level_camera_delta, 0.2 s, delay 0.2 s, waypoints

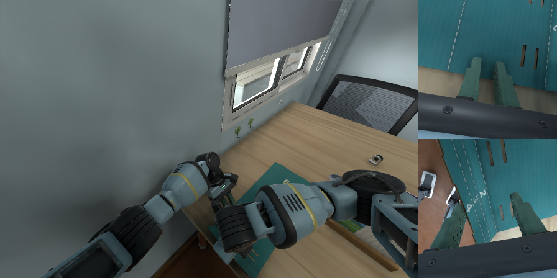R 79 554 147, 12 98 12, 72 -17 68, 60. L 89 600 277, 45 76 -47, -73 0 -69, 18. Head -3 41. Camera 618, 0 66 75, 100 0 0

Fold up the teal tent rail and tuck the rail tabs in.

R502502504500500500499 L500515498501499501499 E501500
